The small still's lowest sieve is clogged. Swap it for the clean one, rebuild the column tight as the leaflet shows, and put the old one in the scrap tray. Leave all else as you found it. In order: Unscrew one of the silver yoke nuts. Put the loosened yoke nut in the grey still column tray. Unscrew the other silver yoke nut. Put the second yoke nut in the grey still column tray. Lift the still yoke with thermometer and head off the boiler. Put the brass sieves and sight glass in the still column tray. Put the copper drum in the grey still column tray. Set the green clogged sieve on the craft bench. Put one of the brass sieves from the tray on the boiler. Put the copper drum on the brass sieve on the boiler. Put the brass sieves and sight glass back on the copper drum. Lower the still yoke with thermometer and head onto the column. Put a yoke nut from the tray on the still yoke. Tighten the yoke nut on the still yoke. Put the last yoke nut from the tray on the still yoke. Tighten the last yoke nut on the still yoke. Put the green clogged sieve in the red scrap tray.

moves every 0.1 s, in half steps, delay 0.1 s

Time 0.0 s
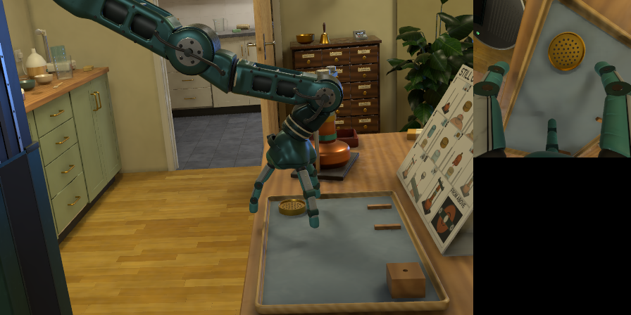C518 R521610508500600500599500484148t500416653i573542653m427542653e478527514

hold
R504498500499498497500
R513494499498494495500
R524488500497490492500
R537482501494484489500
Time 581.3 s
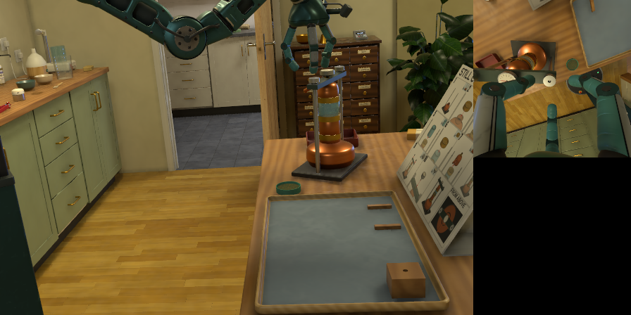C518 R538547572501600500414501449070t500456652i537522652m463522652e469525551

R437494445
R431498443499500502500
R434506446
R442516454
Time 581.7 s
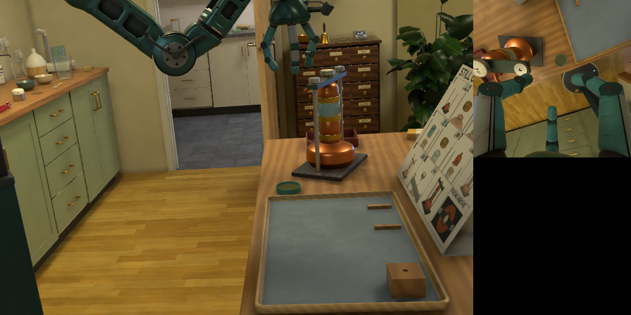C518 R525546561501600500414501449074t500455652i539522652m461523652e462534545

R455536464
R468554473
R480570482
R486580487
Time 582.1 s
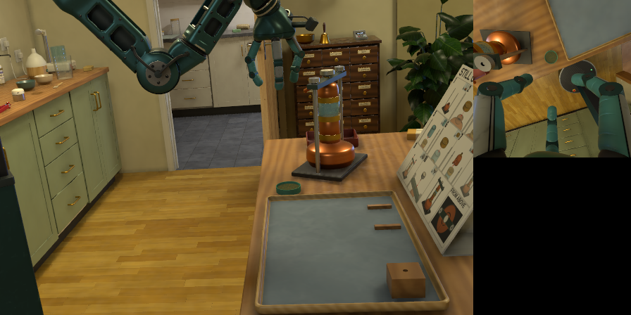C518 R518556555501600500414500449074t500455652i539522652m461523652e453541541

R490588493
R495588498
R498586499
R500584500
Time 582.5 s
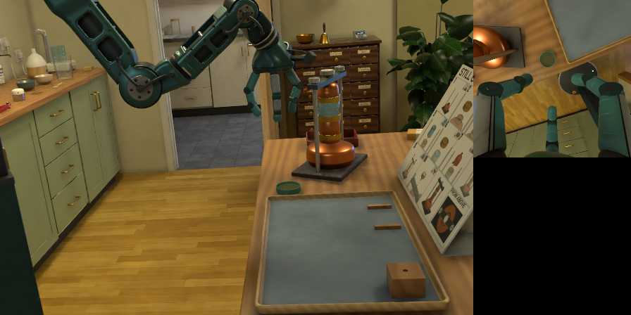C518 R516576554500600500414500449074t500455652i539522652m461523652e443547540

R502586501
R504588502
R507586503
R510582507
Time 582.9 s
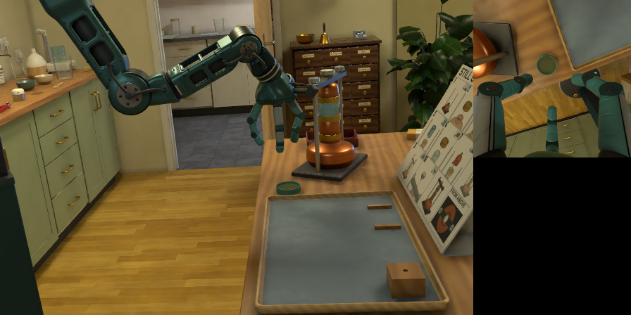C518 R518594554500600500414500449074t500455652i539522652m461523652e438549540

R511574509
R511564509
R512548508
R511532505
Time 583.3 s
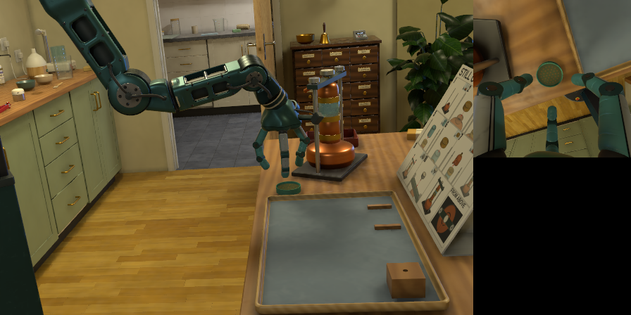C518 R520606556500600500414500449074t500455652i539522652m461523652e439549540

R507516503
hold
hold
hold
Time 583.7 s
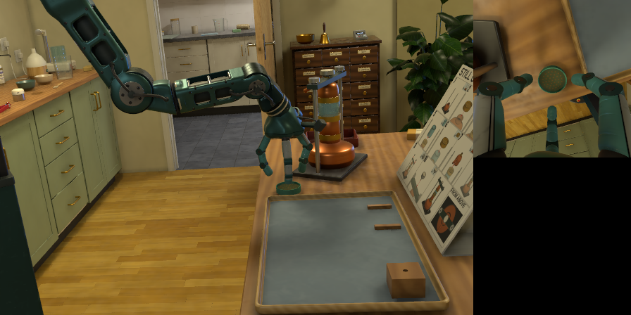C518 R521608557500600500414500449074t500455652i539522652m461523652e440549541

hold
R500502500t500503500i498499500m502499500
R500506500i496498500m504497500
R502512501t500511498i487492497m513492497
R502516501t500502500i497498500m503498500
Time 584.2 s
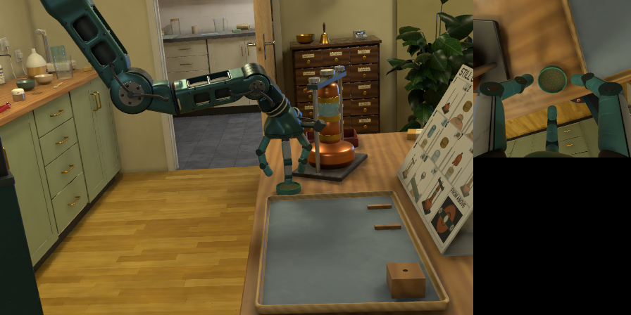C518 R521609557500600500414500449068t500457652i537521652m463521652e440549541

R500520500t500499501i502501501m498501501
R500524500t500495501
R500524500
R500520500
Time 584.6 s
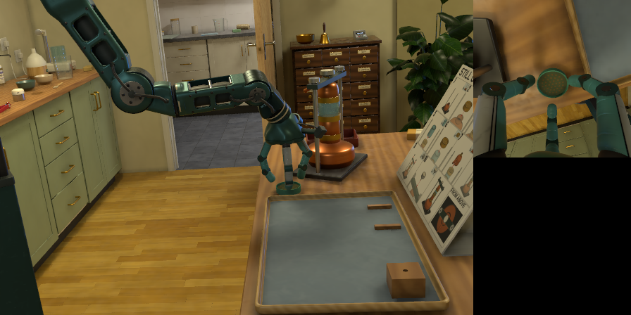C518 R521614557500600500414500449067t500458652i536521653m464521653e441548541

R500516500
R500510500
hold
R500502500
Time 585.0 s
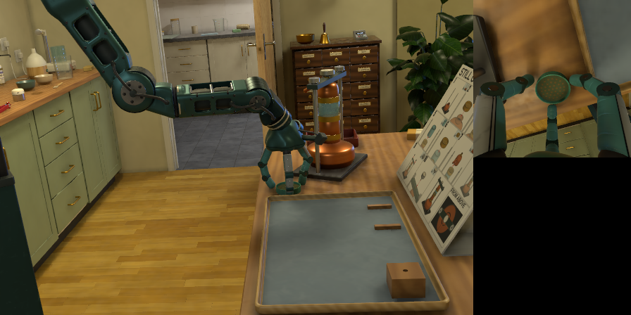C518 R521616557500600500414500449067t500457652i536521653m464521653e441548541

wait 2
Rt500503500i497499500m503498500
Rt500505500i495497500m505497500
hold
Rt500505500i495497500m505497500
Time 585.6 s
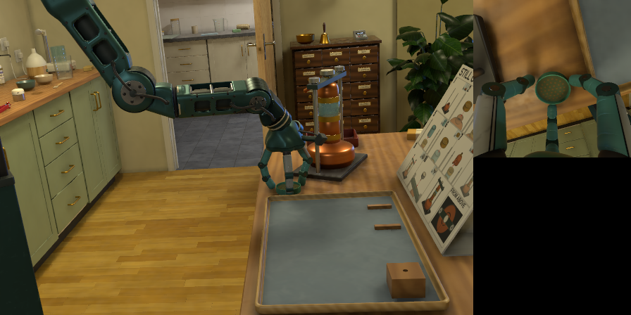C518 R521616557500600500414500449061t500461652i534519653m466519653e441548541

R500500500t500505500i501500500m505497500
Rt500499500m505497500
Rt500501500i499499500m501499500
Rt500508498i489494497m509495497
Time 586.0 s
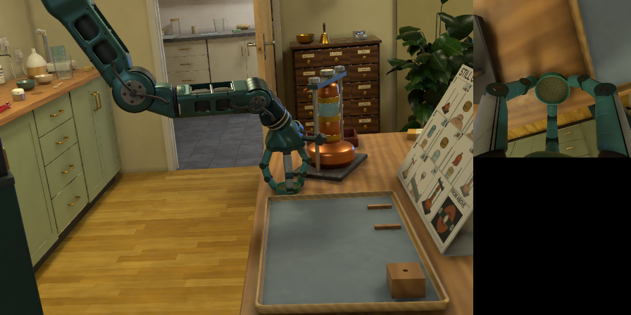C518 R521616557500600500414500449057t500462653i533519653m470517653e441548541

Rt500515496i481489494m517490493
Rt500519493i476486490m523487489
hold
Rt500518494
Rm521488491
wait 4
R500498500
hold
R500498500
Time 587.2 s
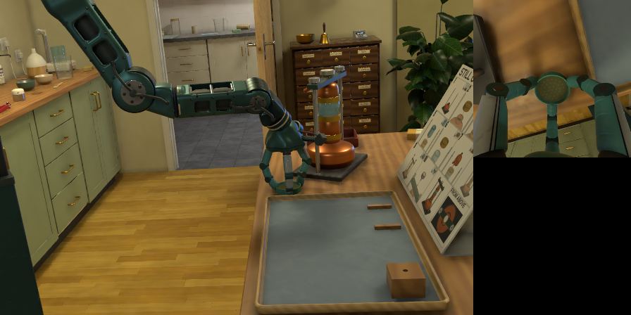C518 R521616557500600500414500449053t500464652i531518652m472516652e441548541

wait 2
R500492500
R500486500
R500478500
R498472499
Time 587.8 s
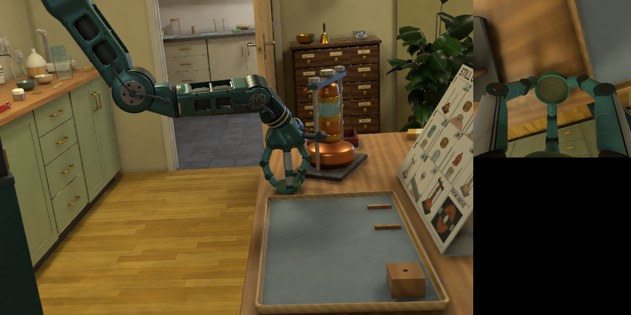C518 R521613557500600500414500449053t500464652i531518652m472516652e440548541

R492466503
R486466507
R477470512
R470476513
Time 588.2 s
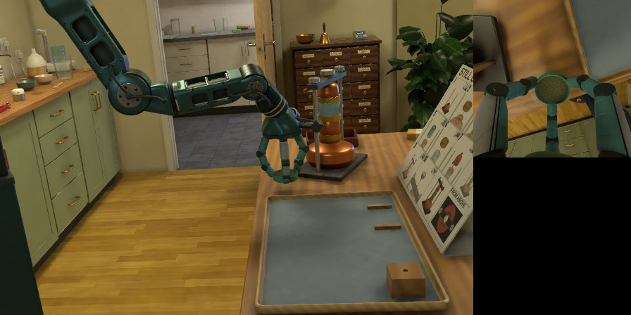C518 R518607558501600500414500449053t500464652i531518652m472516652e437550541

R468482512
R473484512
R481488509
R487490505
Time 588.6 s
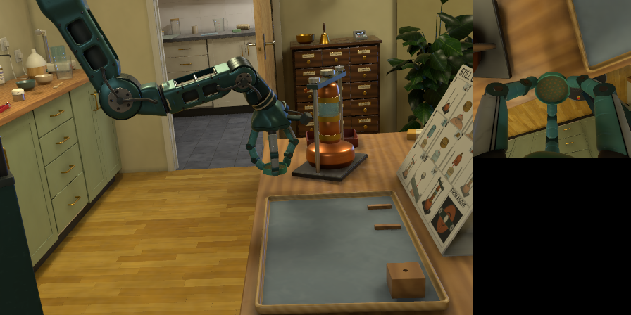C518 R513604560501600500414500449053t500464652i531518652m472516652e432552541

hold
R499498502
hold
hold
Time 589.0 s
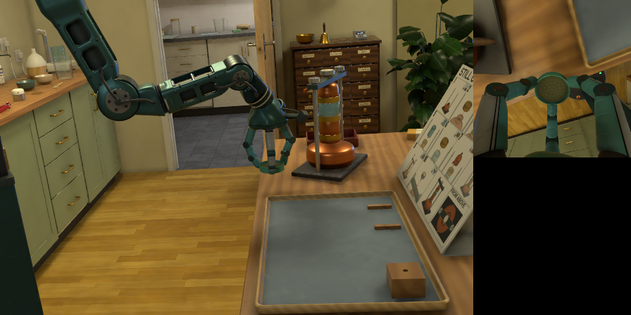C518 R512603561500600500414500449053t500464652i531518652m472516652e432552541

hold
R499498497
B500500501
R499500497 B500500503
R499500497 B501500505
R500500496500502500500 B501500506
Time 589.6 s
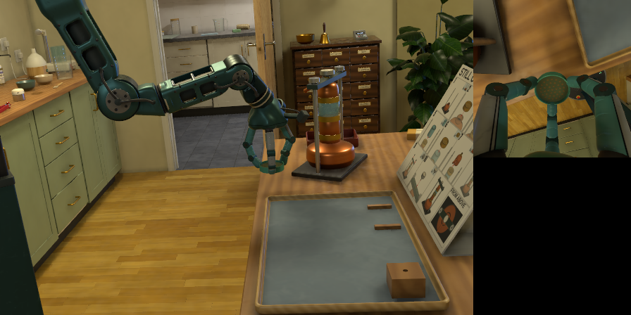C518 R512603561500600500414500448053t500464652i531518652m472516652e432552541

R501498494 B501500506
R500498489500502500500 B501500507
R501498487500502500500 B501500509
R501500487 B501500510
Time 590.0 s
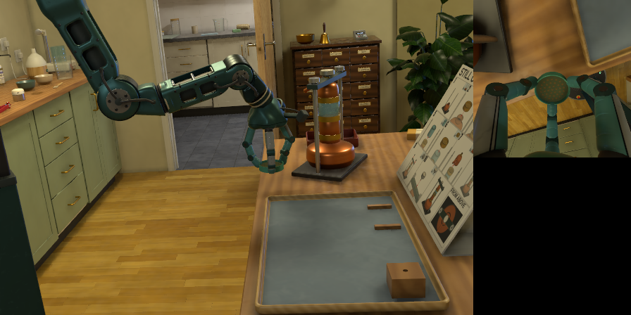C518 R511603562500600500415500448053t500464652i531518652m472516652e432552542

R500500485500504500500 B501500511
R501500483 B502500512
R502498481500504500500 B502500513
R503498479500504500500 B502500514
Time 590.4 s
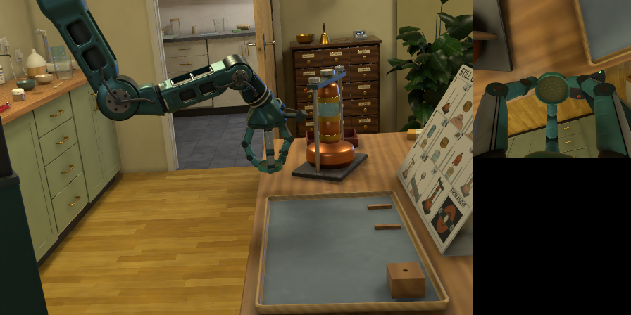C518 R511603563500600500415500447053t500464652i531518652m472516652e431552543

R503500475500506500500 B502500515
R502500472500506500500 B502500516
R502500472498506499500 B502500516
R502498470498506499500i476487490m520488492 B502500517
